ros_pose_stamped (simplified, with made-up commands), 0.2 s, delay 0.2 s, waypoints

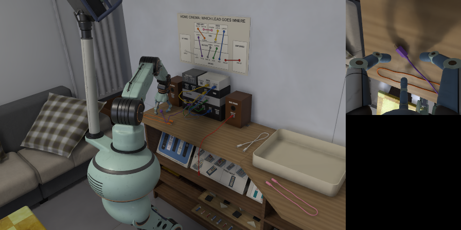R 522 408 29, -5 22 -98, -26 -95 -20, 72, tips 0 -38 140, 39 24 141, -40 25 141. Base. Camera -691 -986 923, 62 64 -45, 69 -72 -7
pose: {position: {x: 0.5222, y: 0.4079, z: 0.0287}, orientation: {x: -0.986, y: 0.128, z: 0.038, w: 0.105}}
gripper: {position: 0.0715}
thumb: {thumb_x: 0.0000, thumb_y: -0.0378, thumb_z: 0.1403}
index: {index_x: 0.0394, index_y: 0.0241, index_z: 0.1408}
middle: {middle_x: -0.0402, middle_y: 0.0251, middle_z: 0.1408}
base: {forward: 0.0000, left: 0.0000, turn_left: 0.000}

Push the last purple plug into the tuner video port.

pose: {position: {x: 0.5180, y: 0.4063, z: 0.0447}, orientation: {x: -0.971, y: 0.211, z: -0.011, w: 0.113}}
gripper: {position: 0.0672}
thumb: {thumb_x: 0.0000, thumb_y: -0.0412, thumb_z: 0.1428}
index: {index_x: 0.0364, index_y: 0.0207, index_z: 0.1432}
middle: {middle_x: -0.0355, middle_y: 0.0204, middle_z: 0.1435}
base: {forward: 0.0001, left: -0.0004, turn_left: 0.000}
